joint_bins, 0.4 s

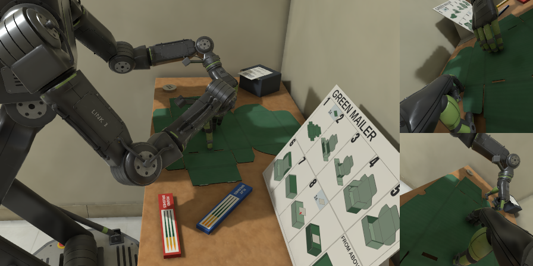R joints 32 16 -38 90 58 -78 -44, 450 -17 816, 1 2 -100, 13 99 2, 85, tips 15 -4 124, 21 96 125, 4 96 125, -12 97 122, -28 97 106. L joints 34 20 -15 68 62 -75 -60, 562 183 806, 5 -10 -99, -45 88 -12, 32, tips 14 -14 108, 16 -78 108, 6 -44 75, -10 -40 66, -21 -39 60. Torso joints 442. Base. Camera 188 -946 1422, 21 83 -52, 97 -24 2

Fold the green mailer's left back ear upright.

128 128 128 128 128 128 128 222 128 129 128 128 128 128 128 128 128 128 128 128 128 128 128 131 129 127 141 126 120 142 77 129 127 128 128 128 128 128 128 128 128 128 128 128 128 128 128 128 128 128
